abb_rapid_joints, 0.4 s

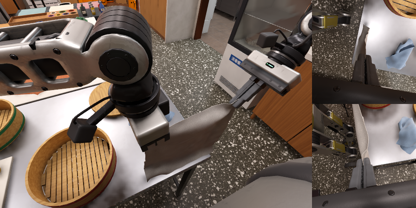R joints -44 69 54 121 -62 94 -71, 268 -331 1034, -2 61 -79, 100 3 -1, 2. L joints 91 2 -83 113 91 -91 23, 263 -82 1038, 1 -11 -99, 100 2 0, 2. Torso joints 451. Base. Head -24 48. Camera 112 -32 1322, 61 -27 -74, -41 -91 0
T_ROB_R: MoveAbsJ [-43.6,69.0,53.6,120.7,-62.0,94.3,-71.5], vmax, fine, tool0;
T_ROB_R: g_MoveTo 1.8;
T_ROB_L: MoveAbsJ [91.0,2.1,-82.6,113.4,91.3,-90.9,22.7], vmax, fine, tool0;
T_ROB_L: g_MoveTo 1.8;
Set_torso [450.6];
Set_base [0.0,0.0,0.0];
Set_head [-24.0,48.1];

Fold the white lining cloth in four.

T_ROB_R: MoveAbsJ [-42.9,74.0,47.6,116.9,-62.1,88.6,-74.1], vmax, fine, tool0;
T_ROB_R: g_MoveTo 0.4;
T_ROB_L: MoveAbsJ [89.5,3.6,-84.2,110.3,89.3,-89.9,17.9], vmax, fine, tool0;
T_ROB_L: g_MoveTo 0.4;
Set_base [-0.3,0.0,0.0];
